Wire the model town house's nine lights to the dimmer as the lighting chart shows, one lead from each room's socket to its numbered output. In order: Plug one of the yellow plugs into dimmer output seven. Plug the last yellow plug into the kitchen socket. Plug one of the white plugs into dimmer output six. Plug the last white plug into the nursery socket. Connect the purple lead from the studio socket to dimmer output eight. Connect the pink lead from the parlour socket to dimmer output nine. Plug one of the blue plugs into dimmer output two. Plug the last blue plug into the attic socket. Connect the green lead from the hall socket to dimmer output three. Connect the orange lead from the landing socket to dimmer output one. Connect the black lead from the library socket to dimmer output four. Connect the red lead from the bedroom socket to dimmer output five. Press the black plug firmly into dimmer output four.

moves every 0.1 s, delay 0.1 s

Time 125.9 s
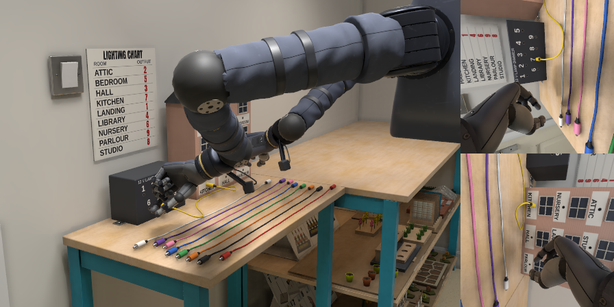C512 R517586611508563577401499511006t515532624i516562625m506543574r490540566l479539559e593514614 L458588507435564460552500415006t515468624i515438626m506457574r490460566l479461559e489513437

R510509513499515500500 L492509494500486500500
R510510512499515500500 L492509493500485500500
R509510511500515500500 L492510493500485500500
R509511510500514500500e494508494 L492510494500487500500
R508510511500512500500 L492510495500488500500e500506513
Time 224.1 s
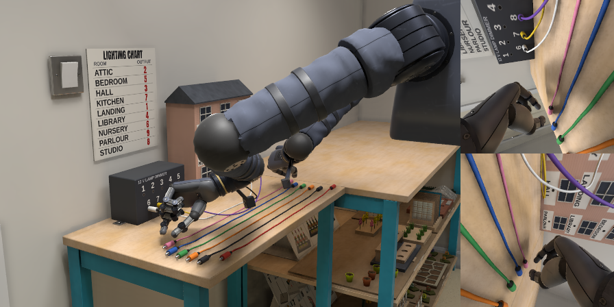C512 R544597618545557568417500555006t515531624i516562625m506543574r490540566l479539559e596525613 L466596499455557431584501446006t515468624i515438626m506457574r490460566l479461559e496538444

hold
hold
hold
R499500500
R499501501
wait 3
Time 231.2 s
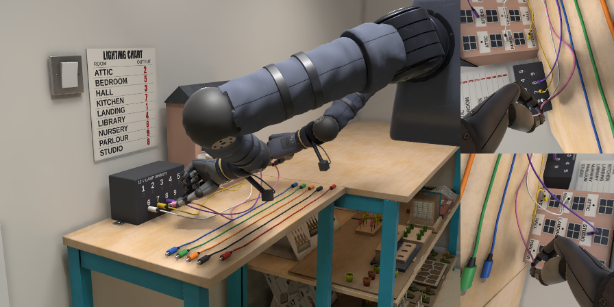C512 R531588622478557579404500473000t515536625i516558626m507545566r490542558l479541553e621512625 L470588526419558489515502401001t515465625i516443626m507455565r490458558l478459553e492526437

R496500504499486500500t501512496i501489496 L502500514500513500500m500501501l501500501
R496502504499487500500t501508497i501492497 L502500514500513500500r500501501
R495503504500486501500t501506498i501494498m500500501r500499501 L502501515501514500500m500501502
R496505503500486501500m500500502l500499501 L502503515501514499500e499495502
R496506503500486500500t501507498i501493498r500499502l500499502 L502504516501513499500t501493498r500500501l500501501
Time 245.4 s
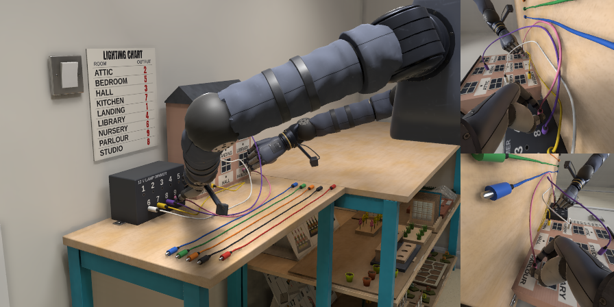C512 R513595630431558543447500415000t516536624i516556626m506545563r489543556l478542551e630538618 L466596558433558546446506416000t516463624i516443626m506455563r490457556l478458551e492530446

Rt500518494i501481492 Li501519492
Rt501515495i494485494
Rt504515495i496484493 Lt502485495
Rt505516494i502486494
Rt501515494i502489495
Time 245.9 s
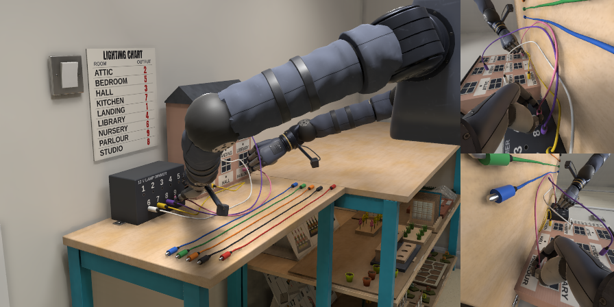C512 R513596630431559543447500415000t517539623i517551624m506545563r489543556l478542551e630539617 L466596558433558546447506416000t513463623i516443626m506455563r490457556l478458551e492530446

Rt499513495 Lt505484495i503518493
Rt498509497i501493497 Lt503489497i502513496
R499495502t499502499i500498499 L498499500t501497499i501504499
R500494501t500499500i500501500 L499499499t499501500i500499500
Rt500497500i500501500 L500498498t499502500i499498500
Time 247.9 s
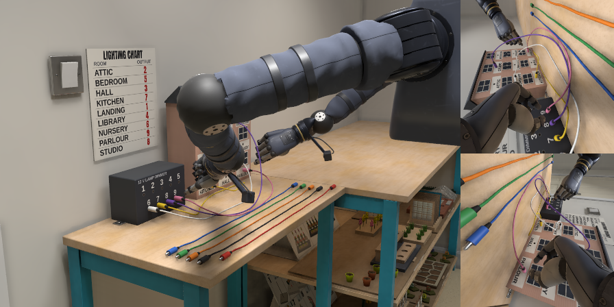C512 R523587623439558554433499426006t515532624i516562625m507543571r490541564l478540558e629508627 L474587548426558533463505407005t515468624i516438625m506457572r490460566l478460558e491522440

R512497491501516499500m500500502l501500501e492491500 L500497476499484500500
R510497492501517500500m500500502 L499497474499483500500l501500501e502501492
R509498492500518500500l500499501e493505499 L499498473499483500500
R508497492500518500500e495511499 L497497473499482500500
R510500492500518499500e494516498 L497498472499482500500
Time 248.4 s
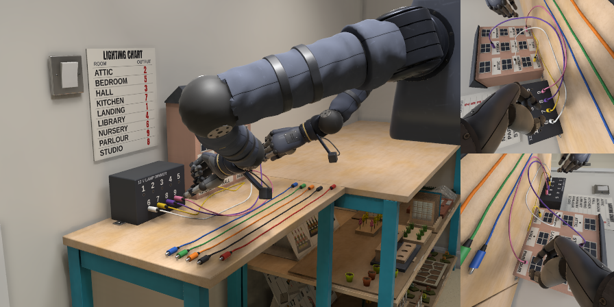C512 R529584619459558571413499450006t515532624i516562625m507543574r490541566l479539559e624503626 L474585533419559509492504400006t515468624i516438625m506457574r490460566l479461560e492522434

R508499493500518500500 L497497474499483500500
R507501493500517500500 L497500477499483500500
R505502494501515500500 L496501480499484501500
R505503495501515499500 L496501482499485501500
R504504496500514500500 L496502483499486500500
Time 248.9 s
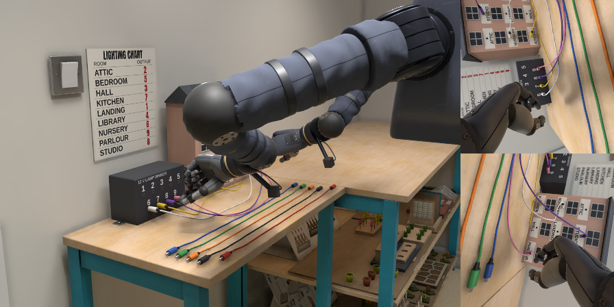C512 R535585616484558580402500481006t515532624i516562625m507543574r490541566l478539560e618510625 L472585518421559482524502403006t515468624i516438625m506457574r490460566l479461560e493525432

R504505496500514500500 L497504484499487500500
R504506496500514500500 L497506484499486500500e500505506
R504507496500514500500 L497507484499485500500
R505507495501515500500 L497508483500485500500
R506507495501515500500 L497509483500485500500
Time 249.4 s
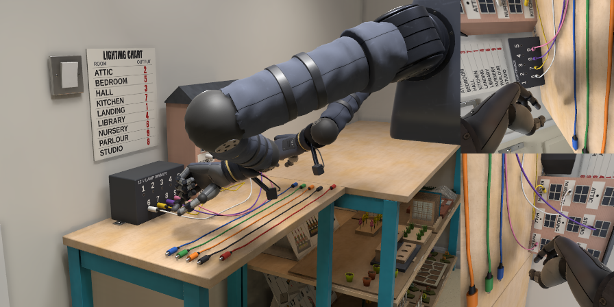C512 R538588614506558581400500508006t515532624i516562625m507543574r490541566l478539560e609517621 L470588508429558460550501413006t515468624i516438625m506457574r490460566l479461560e494528435

R506508495500515500500 L497509483499486500500
R506508495500515500500 L498508483499486500500
R505508495500513500500 L498508484499486500500
R504508496501512500500e486509491 L498509485499487500500
R505508497501512500500e485505491 L499508486499489500500e501504504
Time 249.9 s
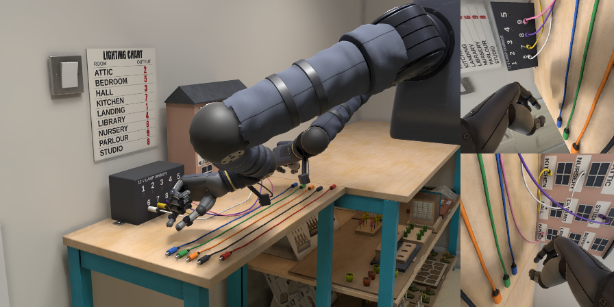C512 R542592611529558576406500535006t515532624i516562625m507543574r490541566l478539560e602525616 L469592498443558442572500430006t515468624i516438625m506457574r490460566l479461560e495533436

R505507497500510500500 L499507488499490500500
R504506497500508500500 L499506491499492500500
R504505498500507499500 L500505493500494500500
R502503499500505500500 L500503495500495500500
R500502499500503500500 L500502497
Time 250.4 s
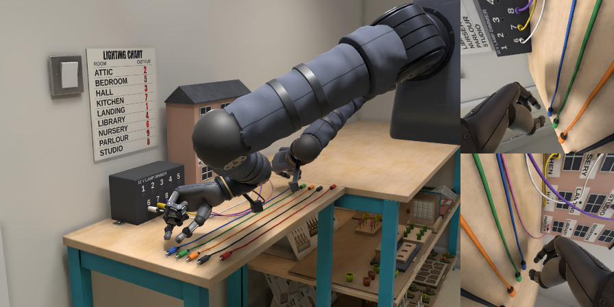C512 R545596609543557570414500552006t515532624i516562625m507543574r490541566l478539560e597529612 L469596491454558432583500444006t515468624i516438625m506457574r490460566l479461560e496535438

hold
hold
L500499500
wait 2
R501500501
L500499501
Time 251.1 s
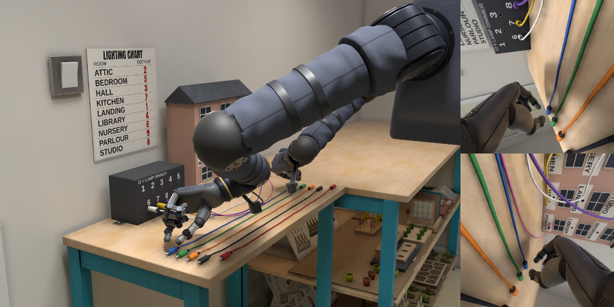C512 R546597609544557569416500554006t515532624i516562625m507543574r490541566l478539560e596530611 L469597490456557431584500446006t515468624i516438625m506457574r490460566l479461560e496536438

hold
hold
hold
R500501500 L499502500500499501500
R500504501 L498505500
R500507501 L499508500500499500500
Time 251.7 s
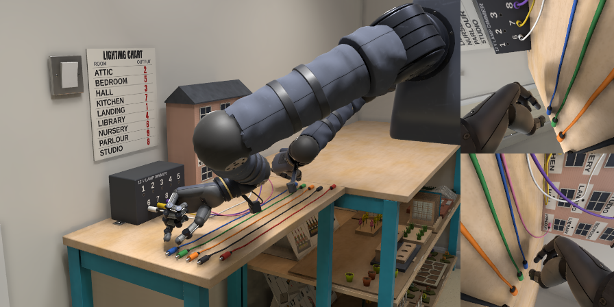C512 R546597609544557569416500554006t515532624i516562625m507543574r490541566l478539560e597530611 L469597491456557431584500446006t515468624i516438625m506457574r490460566l479461560e496536438

R500509501 L499509500500499500500
R500507501 L499507500
R499505500 L499504501
R499504500 L499503501
R499503501 L499503501
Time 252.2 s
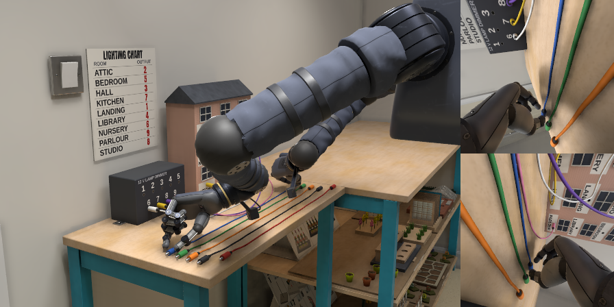C512 R546601610544557569416500554006t515532624i516562625m507543574r490541566l478539560e596532610 L468601491456557430585500447006t515468624i516438625m506457574r490460566l479461560e497538439

R498502501 L499502501
R498502501 L499501501
hold
L500500500
hold
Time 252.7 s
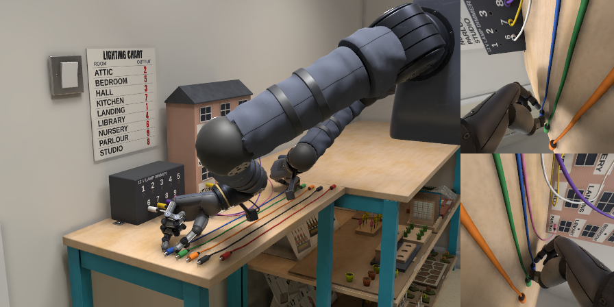C512 R545602610544557569416500554006t515532624i516562625m507543574r490541566l478539560e596532610 L468602491456557430585500447006t515468624i516438625m506457574r490460566l479461560e497538440

hold
hold
hold
L500501500
hold
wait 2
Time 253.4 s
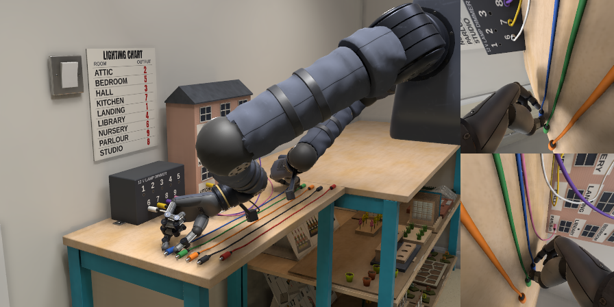C512 R545602610544557569416500554006t515532624i516562625m507543574r490541566l478539560e596532610 L468602491456557430585500447006t515468624i516438625m506457574r490460566l479461560e497539440

R500501500t500505500i500496500 L500501500t500497500i500505500
R500502500
Ri500496500 L500501500t500497501i500505500
Rt500501500i501495500 Lt500497501i501506500
Rt501504499i501496499r500500499l501500499 Lt500499500i500503499
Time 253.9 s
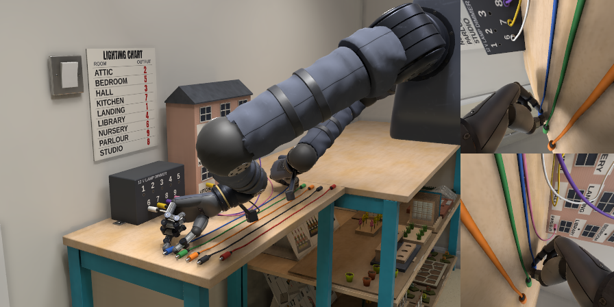C512 R545602610544557569416500554002t515535625i516560626m507543574r490541566l478539560e596533610 L468602491456557431585501447002t515466624i516441626m506457574r490460566l479461560e497539440

Rt501507497i501493497m500500497r500500497l501500497 Lt501495497i501507497m500500498r500500498l500500498
Lt501494497i501508497m500500497r500500497
Rt500508498i501492498m500500497r500500497l501500497 Lt501492498i502509498m500500497l501500497
Rm500500497r500500497l501500497 Lm500500497r500500497
Rm500500497 Lm500500497r500500497l501500497
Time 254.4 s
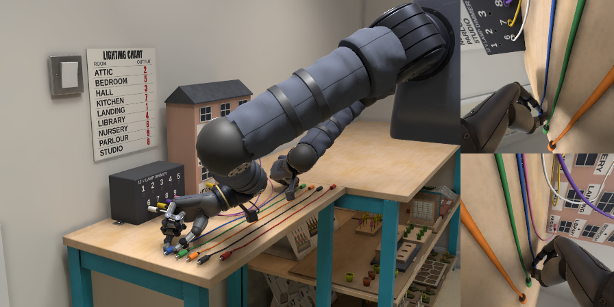C512 R545602610544557569416500554000t515536624i516559625m507543571r490540563l479539557e596533610 L468602491456557431585501447001t515465624i516443626m506456571r490460563l479461558e497539440

Rt501507498m500500497r500500497l500500498 Li501509497m500500497
Lm500500497r500500497l500500498
Rt502508498i502490497m500500497r500501497l500501498 Lt501491497i501510496m500500497l500499498
R500500500t502511497i502488496m500500497 L501499499t501488496i502512495m500500497r500499497
R500498500499499500500i502487495m500500497r500501498 L501497499m500500497l500499498
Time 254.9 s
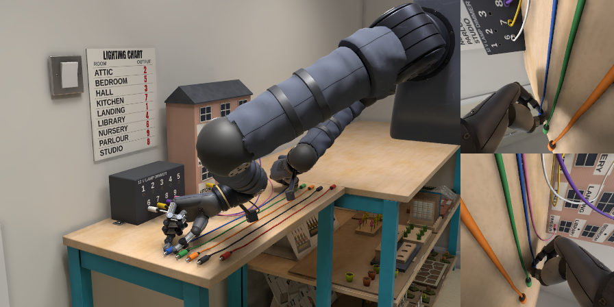C512 R545602610544557569416500554000t515537624i516559626m507544567r490540559l479539554e596533610 L468602491456557431585501447000t515465624i516443626m506456567r490460559l479461554e497539440

R500495500m500501498r500501498l500501499e500494503 L499493500500501500500t501490497i502510497r500499498
R500493500500499500500t501508498i501491497 L499490500500502500500t501494498i501507498m500499498r500499499l500499499
R499491499500498500500t501506498i501495498r500501499 L500488500500502500500t501495499i501506499m500499500
R499489499500497500500m500500501r500501501l500500501 L500488501500502500500i501506498m500500502r500499501l500500501
R498488499m500500502 L500490502500502500500
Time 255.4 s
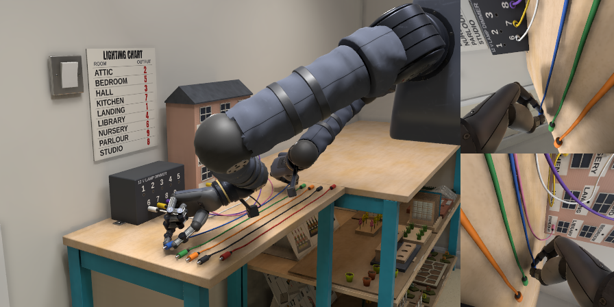C512 R544599610543558570415500552000t515536625i516558625m507545564r490542557l478541552e596530611 L468598491455557432584500445001t515465624i516443626m506455564r490459557l478459552e497537438

R498488500500497500500r500500502 L501492504500503500500r500500502e497493499
R499485499500495500500 L502493506500504499500
R499483499500494500500 L502495507500506500500
R499480499500491500500 L502496508501508500500
R498477499500488500500m499500501l501500501e508479511 L502496509501510500500
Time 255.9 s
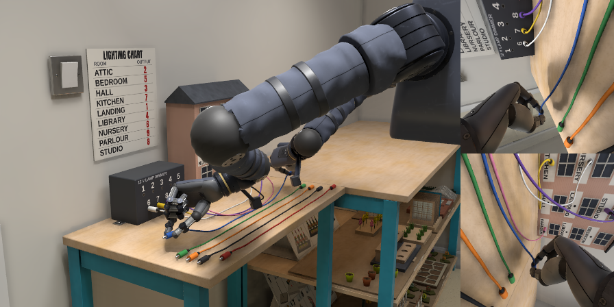C512 R543592610537558573411500545000t515536624i516559625m507545566r490542559l478541553e598525614 L468594494450557435579500439001t515466625i516443626m506456566r490458559l478459553e495534438

R498476499500486500500 L501496509500512500500
R498475498500484500500 L500497510501513500500
R497474498500483500500 L500496511501515501500
R495474498500482500500 L500496511501516501500
R495475497500482500500e519475510 L499495512501517501500e498488489
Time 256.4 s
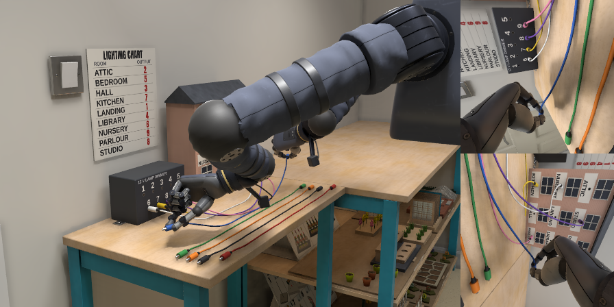C512 R541578609515558580402500518000t515536624i516559625m506544566r490542559l479541554e606513621 L468592500436558449563501422001t515466625i516443626m507456566r490458559l478459553e495531434

R495477495500482500500i501493498 L498495513501518500500
R493480494500483500500 L497495514501518500500
R492483494500484500500 L497495513502518501500t501493498m500500501l501500501
R490484494500485500500 L498496512502517501500t501492497i501507498
R489484492500486500500 L498497512501517500500t501490497i501508497m500500499r500499499l500500499
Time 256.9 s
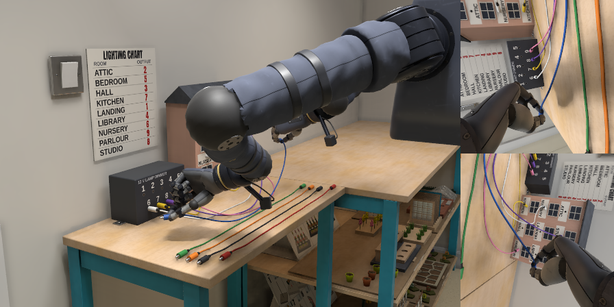C512 R536566606488557581401500485000t515536624i516559625m506544566r490542559l479541554e616503625 L466589508422558475533504406001t515466625i516443626m507456566r490458559l479459553e495525427

R488485491499486500500e510487502 L498497512501516500500t501494498i501506498m500500499
R488486491499485500500 L498497512501515500500t501493498i501507498l500500499e500490492
R487485491500485501500 L498496512501514500500t501495499i501506499
R485485491500486501500t501507498i501492498 L498495512501514500500t500494498i500507498l500500501
R483487492500487500500t501506499i501494499 L498495512501514500500i500506498m500500501r500501501
